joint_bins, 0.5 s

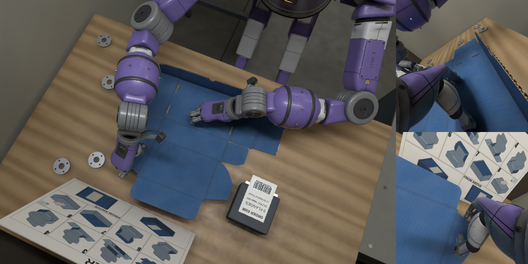R joints 98 31 -56 60 47 -74 35, 693 -255 852, -15 4 -99, 96 -22 -15, 27, tips 16 18 107, 16 76 107, 6 44 74, -10 40 66. L joints 87 21 -71 101 60 -62 -2, 462 -97 815, 1 -3 -100, -28 96 -3, 96, tips 16 10 122, 21 -106 124, 4 -106 126, -12 -107 122. Torso joints 367. Base. Camera 798 1 1792, -27 -12 -96, -38 93 -1

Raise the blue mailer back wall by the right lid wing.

114 150 133 176 115 135 153 33 128 128 128 128 128 128 128 128 128 128 128 128 128 128 128 128 128 128 128 229 128 128 128 128 128 128 128 127 127 128 128 128 128 128 128 128
